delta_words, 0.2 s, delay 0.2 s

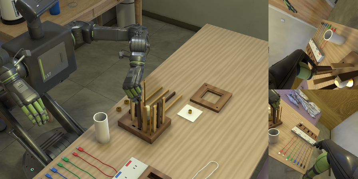R -378 822 879, 0 100 0, 80 0 -60, 96, tips 15 -12 123, 21 106 124, 4 106 125, -13 107 122, -28 104 102. L -12 922 1046, 35 90 -27, 62 0 79, 0, tips 15 -38 124, 16 -55 125, 7 -44 65, -10 -41 58, -21 -40 52. Base. Camera 1128, -2 64 77, 100 3 0

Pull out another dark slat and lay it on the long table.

R right 0 tipaway 0 L right 1 up 64 away 2 tipaway 0 open 1t502484494i503515494m500499498r500500500l500499499 B500500500
